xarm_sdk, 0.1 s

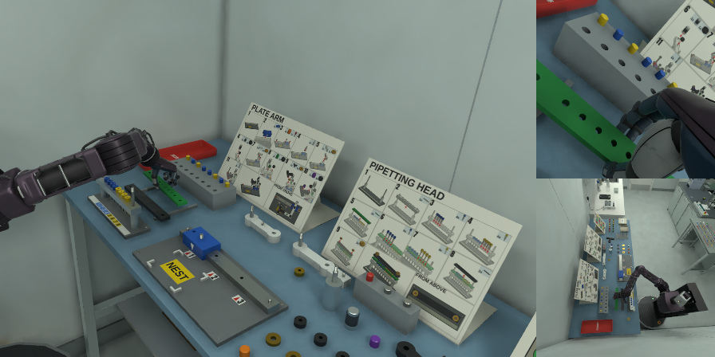R 564 -126 55, 0 0 -100, 99 -12 0, 28, tips 13 18 104, 20 58 105, 5 58 105, -8 33 49, -18 34 43. Base. Camera -198 -1293 800, 65 61 -45, 71 -70 7
arm.set_servo_cartesian([564.0, -126.2, 55.2, -179.8, 0.0, 82.9])
arm.set_gripper_position(292)
arm.move_thumb(12.7, 17.9, 104.5)
arm.move_index(19.9, 58.1, 105.2)
arm.move_middle(4.8, 58.3, 104.9)
arm.move_ring(-8.1, 33.4, 48.6)
arm.move_little(-17.9, 34.2, 43.4)
base.move(0.0, 0.0, 0.0)

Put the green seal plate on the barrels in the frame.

arm.set_servo_cartesian([528.7, -123.4, 87.6, -179.8, -0.1, 83.4])
arm.set_gripper_position(139)
arm.move_thumb(13.9, 29.6, 101.6)
arm.move_index(19.2, 52.0, 103.7)
arm.move_middle(4.6, 53.7, 103.3)
arm.move_ring(-8.1, 34.4, 47.7)
arm.move_little(-17.9, 35.2, 42.5)
